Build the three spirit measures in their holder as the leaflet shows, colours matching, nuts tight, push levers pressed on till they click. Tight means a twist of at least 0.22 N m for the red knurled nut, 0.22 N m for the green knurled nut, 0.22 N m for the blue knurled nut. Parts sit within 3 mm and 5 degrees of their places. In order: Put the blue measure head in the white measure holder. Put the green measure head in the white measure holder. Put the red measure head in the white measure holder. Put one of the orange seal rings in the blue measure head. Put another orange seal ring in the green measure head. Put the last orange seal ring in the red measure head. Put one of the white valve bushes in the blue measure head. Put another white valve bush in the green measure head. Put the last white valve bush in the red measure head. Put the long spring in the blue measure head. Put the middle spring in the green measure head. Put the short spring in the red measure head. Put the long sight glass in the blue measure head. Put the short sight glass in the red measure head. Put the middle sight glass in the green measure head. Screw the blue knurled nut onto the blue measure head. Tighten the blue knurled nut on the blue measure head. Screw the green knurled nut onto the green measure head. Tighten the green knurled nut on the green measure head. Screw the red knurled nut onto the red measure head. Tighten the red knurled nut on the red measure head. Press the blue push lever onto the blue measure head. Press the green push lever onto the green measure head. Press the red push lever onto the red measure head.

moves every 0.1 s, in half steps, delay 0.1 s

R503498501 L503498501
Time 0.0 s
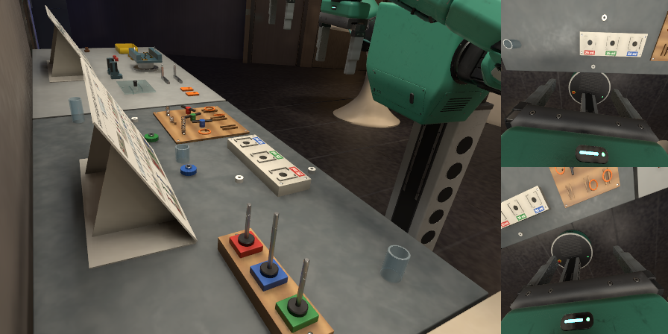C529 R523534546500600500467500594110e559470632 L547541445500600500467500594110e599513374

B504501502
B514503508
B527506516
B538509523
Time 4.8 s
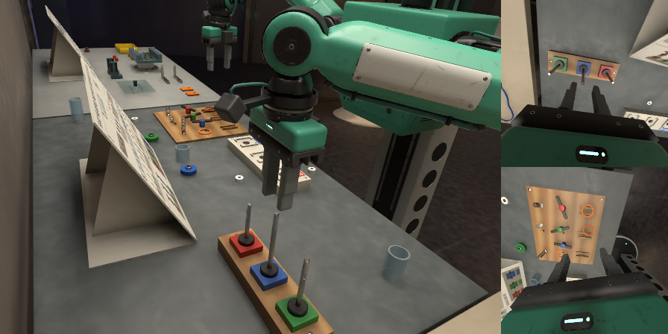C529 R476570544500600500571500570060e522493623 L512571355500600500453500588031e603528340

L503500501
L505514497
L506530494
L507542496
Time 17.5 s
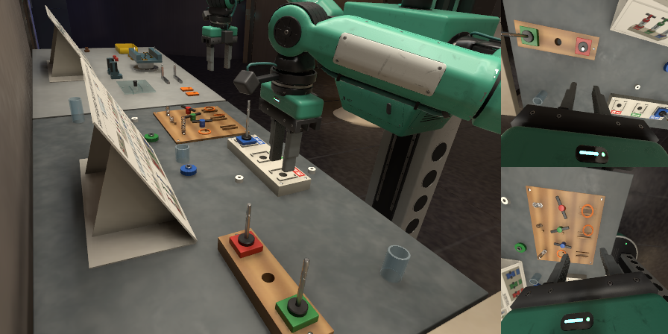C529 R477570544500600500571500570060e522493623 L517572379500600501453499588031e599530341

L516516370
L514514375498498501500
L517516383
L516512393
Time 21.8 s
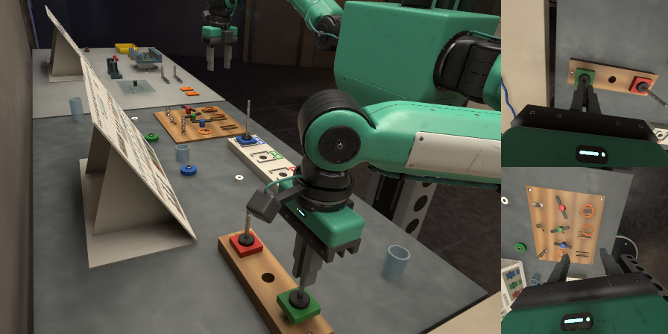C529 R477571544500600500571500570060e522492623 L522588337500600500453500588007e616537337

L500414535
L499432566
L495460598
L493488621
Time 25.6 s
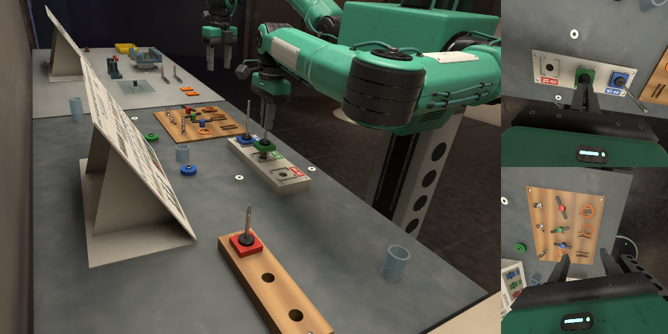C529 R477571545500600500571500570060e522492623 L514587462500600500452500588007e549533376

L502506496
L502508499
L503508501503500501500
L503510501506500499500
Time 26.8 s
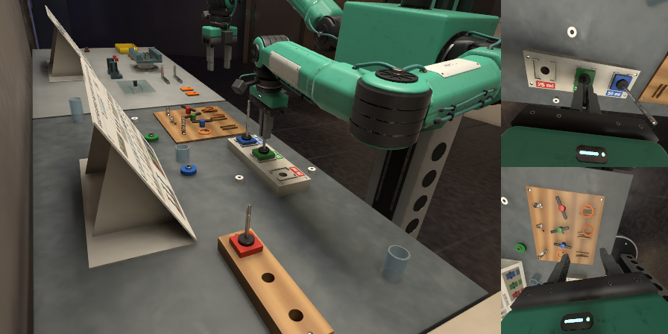C529 R477571545500600500571500570060e522492623 L514593461502600508452494588007e552540373

R503498498 L500498488
hold
L502502492492500502500
L501504495489500502500
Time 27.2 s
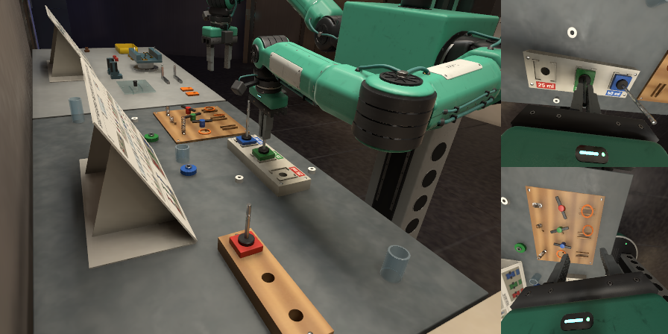C529 R477571545500600500571500570060e522492623 L514592461502599510452492588007e553540371

L503504498488500503500
L504504500488500503500
L505504501488500503500
L505504501489500502500
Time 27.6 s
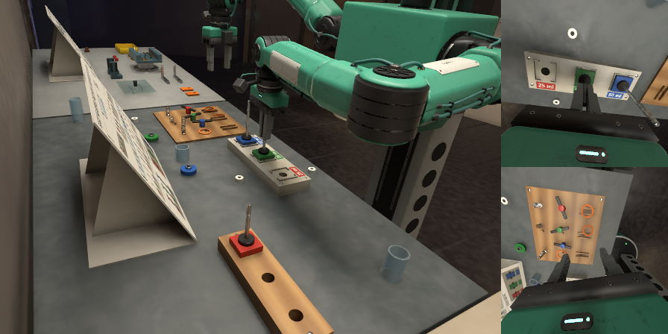C529 R477571545500600500571500570060e522492623 L514593462500600504453497588007e551539374

L504502500
hold
hold
L503500498497500499516
hold
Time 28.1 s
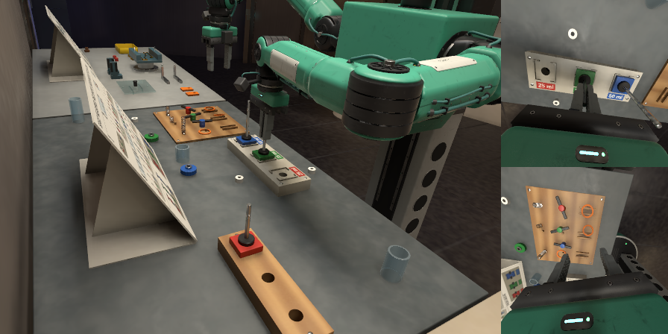C529 R477571545500600500571500570060e522492623 L514594462500600501453499588007e550538376

hold
hold
hold
hold
L504478500
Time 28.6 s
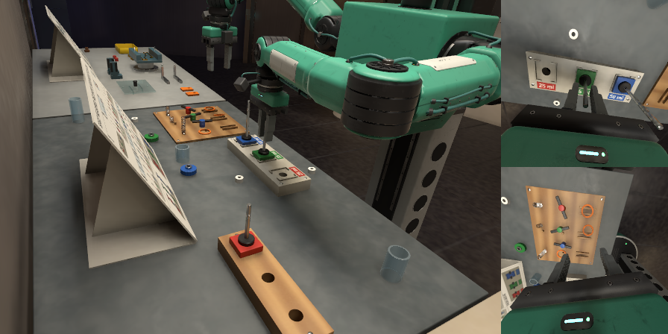C529 R477571544500600500571500570060e522492623 L514594462500600500453500588023e549538376

L504452500
L502424499
L501406497
L499402479e513444487
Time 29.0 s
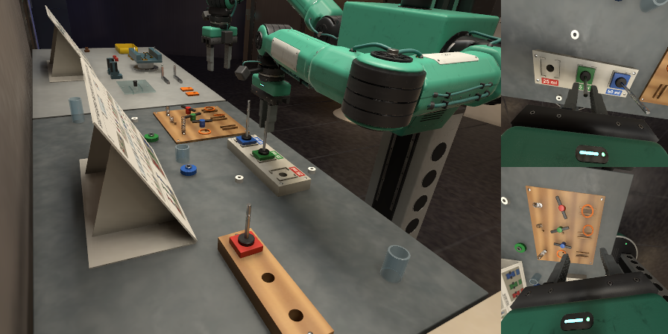C529 R477571544500600500571500570060e522492623 L514585462500600500453500588023e549533376

L500414456500500500508e526454473
L495450421e543478451
L489486391
L485508372
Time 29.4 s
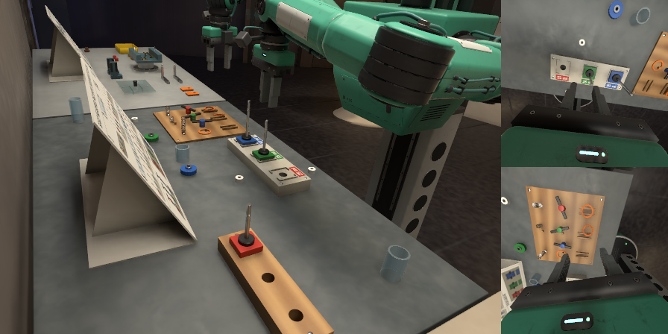C529 R477571545500600500571500570060e522492623 L513568453500600500453500588031e555523370

L486516366
L486520366
L484524368
L485522369
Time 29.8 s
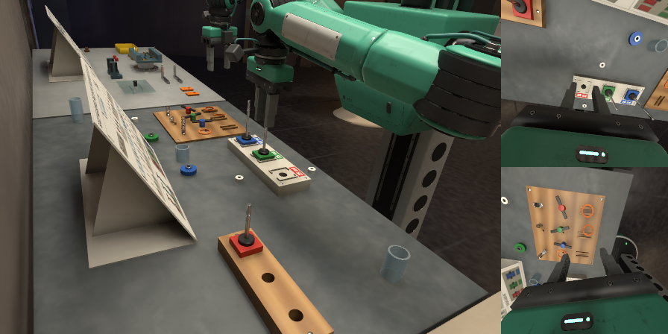C529 R477571544500600500571500570060e522492623 L510571426500600500453500588031e570528356

L487522368
L488520370e558508468
Re497496495 L490522369
L488518374
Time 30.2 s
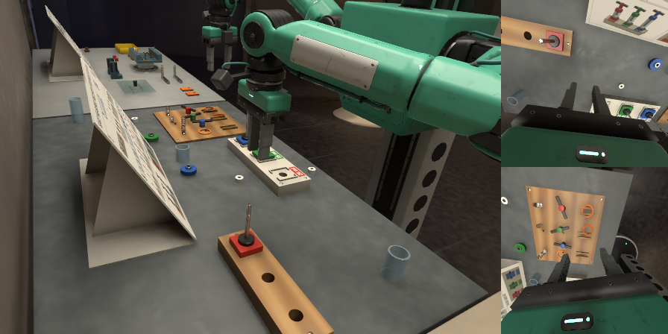C529 R477571544500600500571500570060e523493623 L506576398500600500453500588031e584531347

L489514391
L492514416
L494506447
L498502478
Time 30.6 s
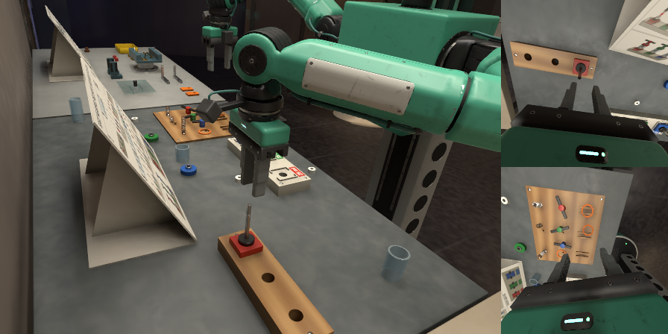C529 R477571544500600500571500570060e522492623 L504580374500600500453500588031e592533344

hold
hold
hold
L502498499
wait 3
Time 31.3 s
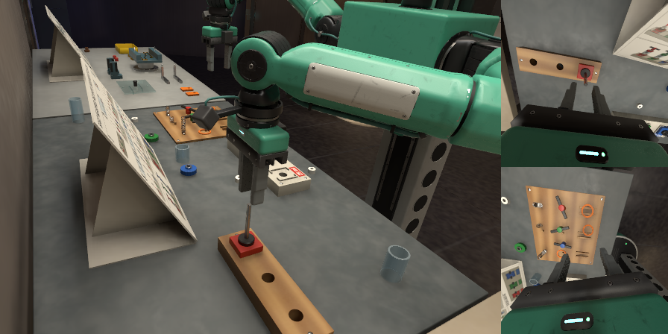C529 R477571544500600500571500570060e522492623 L504580371500600500453500588031e592533343

L501514502
L500530504
L499544505502500499500
L499548503
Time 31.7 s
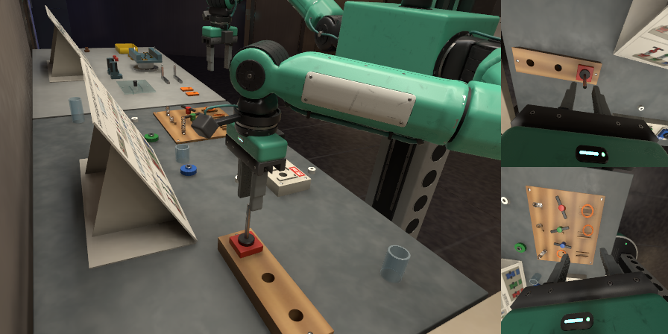C529 R477571544500600500571500570060e522492623 L503585372500600500453500588031e592534343

L500546500
L502536499
L503520501
L503506501
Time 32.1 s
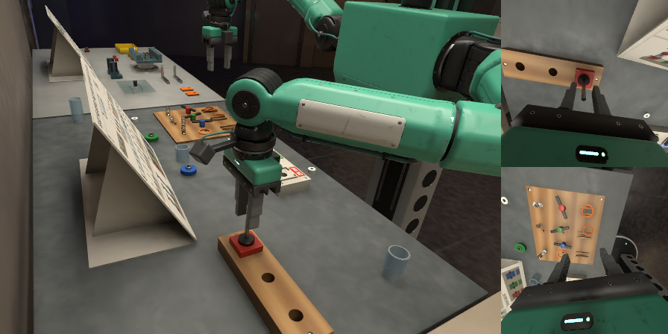C529 R477571544500600500571500570060e522492623 L503594372501600500453500588031e592539344

hold
L502498499500500500483
hold
hold
hold
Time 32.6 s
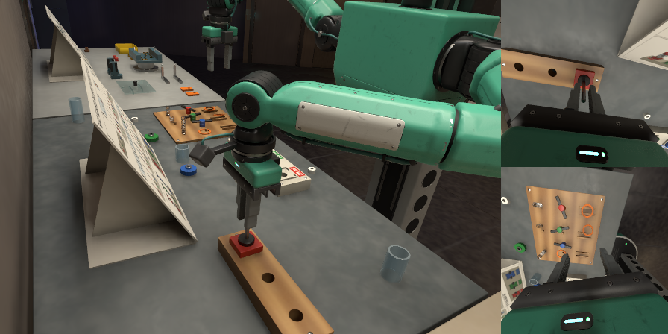C529 R477571544500600500571500570060e522492623 L503594372501600500453500588014e592539344

L503498501501500502486
hold
hold
hold
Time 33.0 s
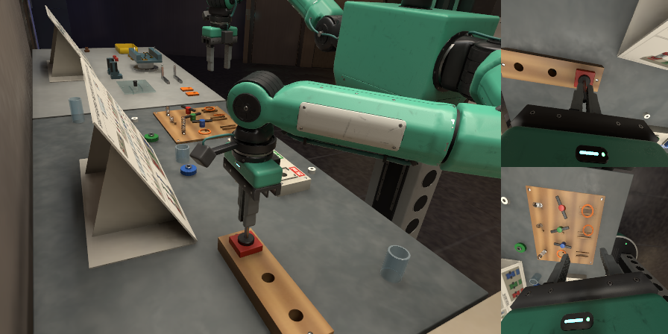C529 R477571544500600500571500570060e522492623 L503594372500600501453499588007e592539343

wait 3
L503498501500500500500
L501498502
hold
hold
L501480502
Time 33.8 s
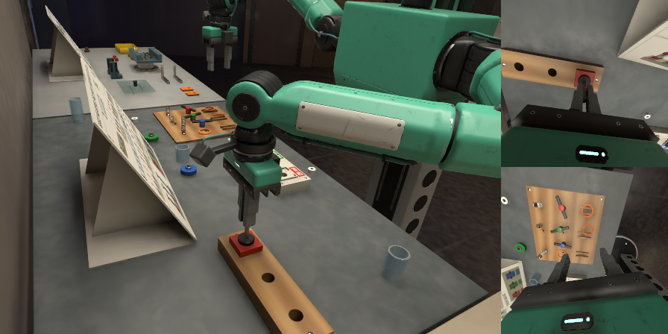C529 R477570544500600500571500570060e522492623 L503594372500600500453500588007e592539344

L502460503
L505432504
L509414511
L516416535
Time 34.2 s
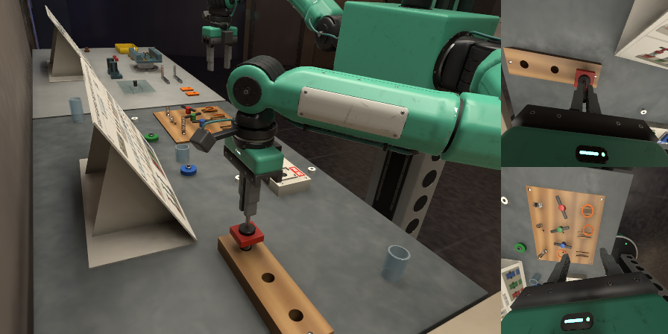C529 R477571544500600500571500570060e522492623 L503587372500600500453500588007e592536344

L524434565
L533466594
L541492613
L546506624
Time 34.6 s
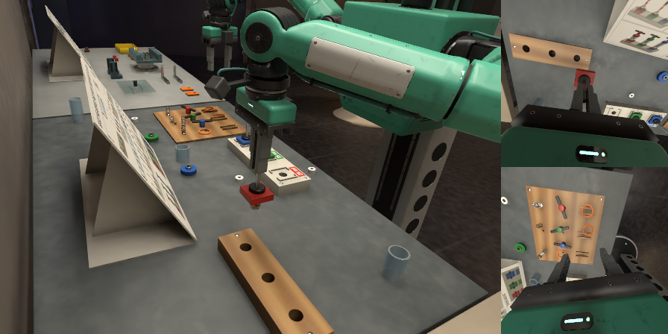C529 R477570544500600500571500570060e522492623 L507573385500600500453500588007e590531344

L545508627
L546508624500500500500e457498521
L546508621e451492527
L547508623
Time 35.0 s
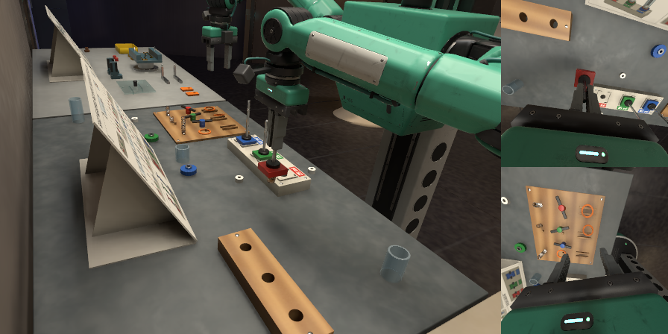C529 R477570544500600500571500570060e522492623 L516575411500600500453500588007e583531348

L547512623
L539530600
L528550571
L515552537
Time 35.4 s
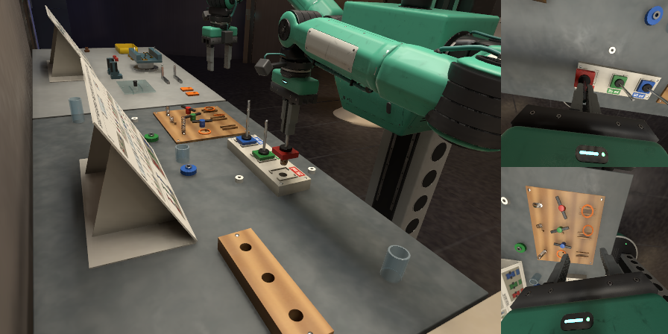C529 R477571545500600500571500570060e522492623 L525579436500600499453500588007e571531355

L506538510
L504522500
hold
hold
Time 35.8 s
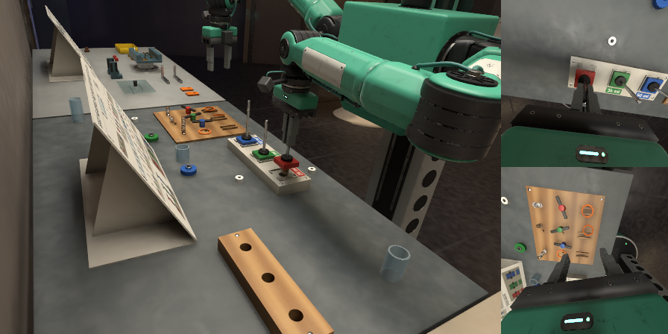C529 R477571544500600500571500570060e522492622 L527587441500600500453500588007e568536357

hold
hold
hold
L502498499
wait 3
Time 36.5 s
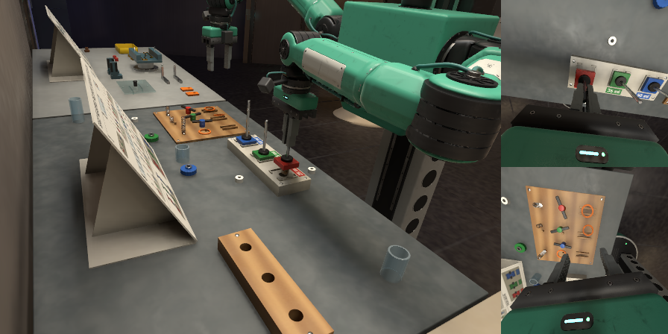C529 R477571545500600500571500570060e522492623 L527587441500600500453500588007e568536357

L499500498
L496502498
L497506499
L500508500
L502508499502500499500
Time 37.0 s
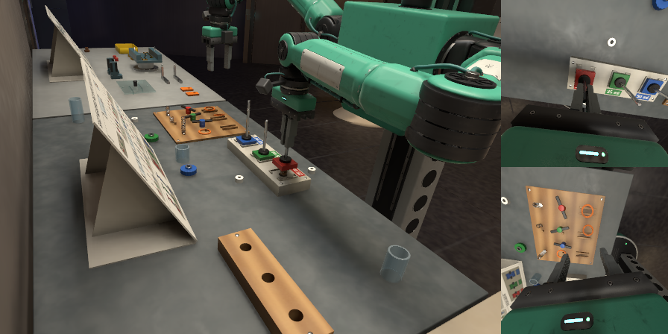C529 R477571544500600500571500570060e522492623 L526588441500600500453500588007e568536358

L502508499504500500500
L502508499506500499500
L503508498508500498500
L502508496510500497500
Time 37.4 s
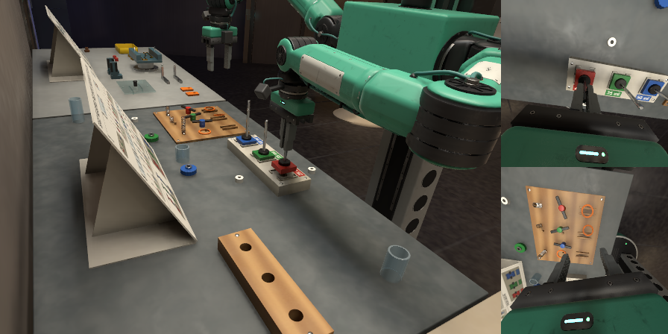C529 R477571544500600500571500570060e522492623 L525590440501600503453498588007e568538357

L501508497508500498500
L501506497
L501506497503500501500
L501504495
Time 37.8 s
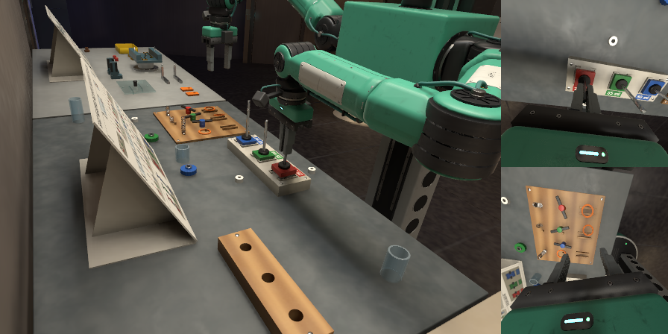C529 R477571544500600500571500570060e522492623 L525592440503600507453495588007e570541355

L500502493
L499500491
L498498492
L499500494497500502500
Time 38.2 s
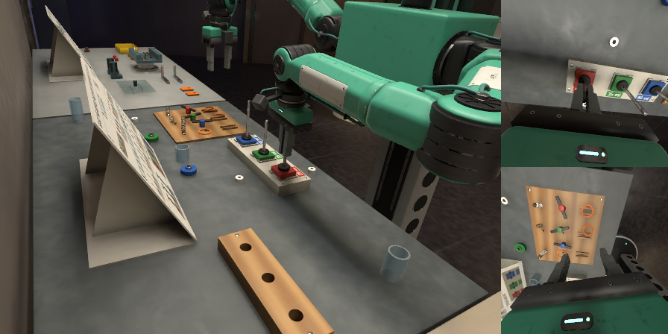C529 R477571545500600500571500570060e522492623 L525593439503600509453493588007e572542355

L501502497492500502500
L503502501490500503500
L504502502490500503500
L505502504490500503500
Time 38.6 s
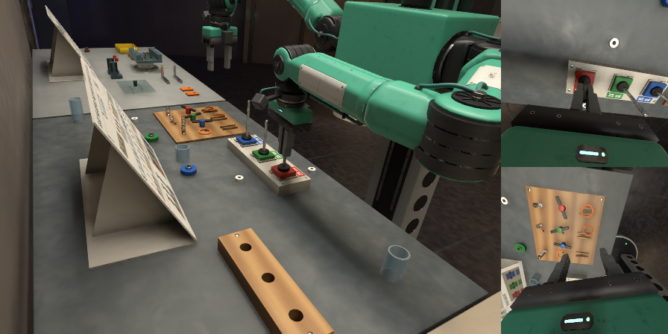C529 R477571545500600500571500570060e522492623 L525594439502600506453496588007e571541355

L506502506492500502500
L506502506494500501500
L505500504498500501500
hold
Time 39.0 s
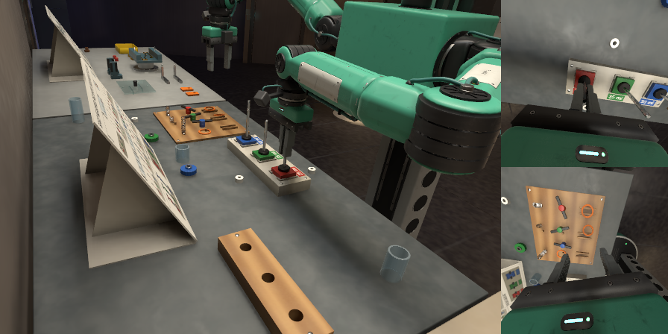C529 R477571544500600500571500570060e522492622 L525594440500600500453500588007e568540358

hold
L503500501500500500516
hold
hold
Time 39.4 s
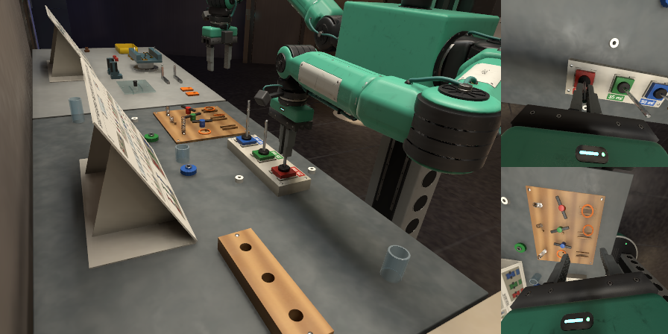C529 R477571544500600500571500570060e522492623 L525594440500600500453500588019e568540358

hold
hold
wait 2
R503500501499500498500 L503494498
R503518501493502492500 L502478499
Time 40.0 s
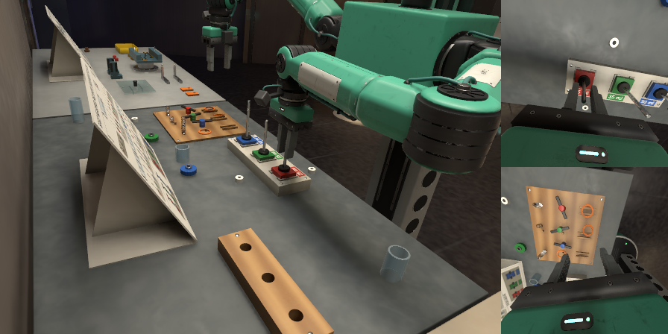C529 R477571544500600500571500570060e522492623 L525594441500600500453500588023e567540358

R505542504483506482500 L502456499
R508570509463514466500e494546517 L500426500e500454500
R511590510447520450500e504630549 L504404495500500500534
R512594509443522450500e505640548 L516402472
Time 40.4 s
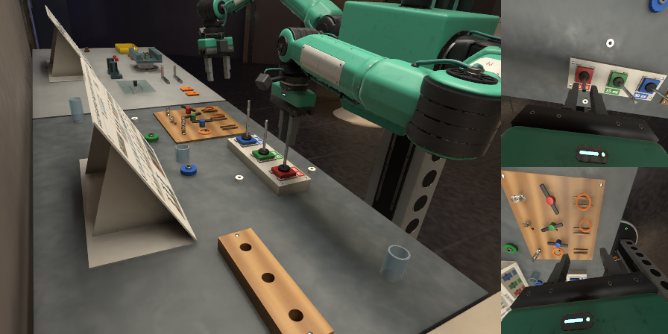C529 R477582546518597481576499565060e522500626 L525583440499600500453500588023e567535358

R512596505448518456500e495604524 L529422448
R508568505471510475500 L544454413
R507548500 L556488387
R504522500 L563502379
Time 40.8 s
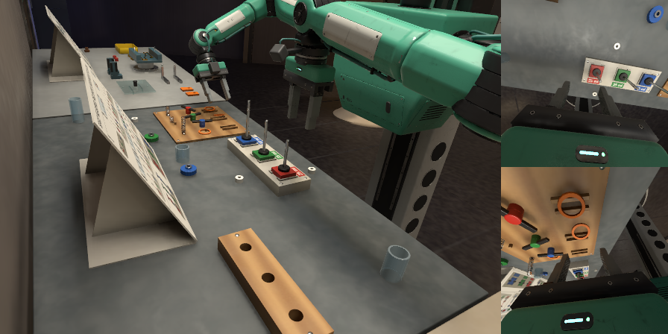C529 R478600547538578451582497558060e522521633 L532569427499600500453499588057e579527351

L565502382e635514445
L564502385e638512458
R502498503 L559502388e633514470
L554502391e628510480
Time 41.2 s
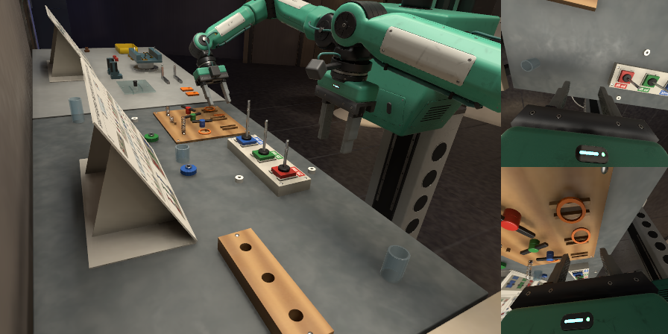C529 R479602547538579451582497558060e521523633 L545570402499600500453499588057e608530339

L549504401
L537502429
L525500455
L513498478
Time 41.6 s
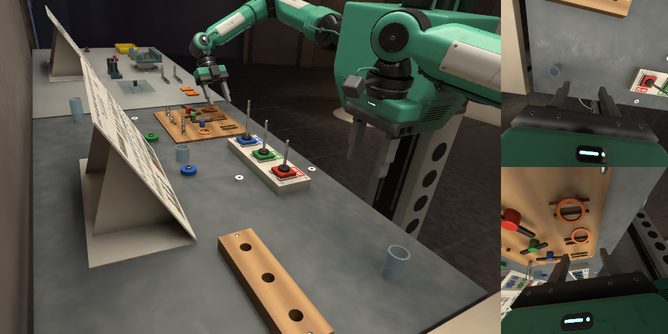C529 R479601547538579451582497558060e521523633 L554571384499600501453499588057e631532336

hold
hold
L501500502
hold
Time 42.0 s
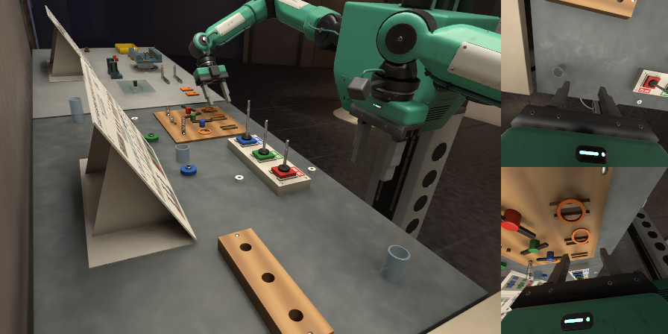C529 R479602547538579451582497558060e521523633 L555571382500600500453500588057e634532336

hold
R500510500500508500500
R499524498500516500500
R500532500500518500500
R500536500500516500500
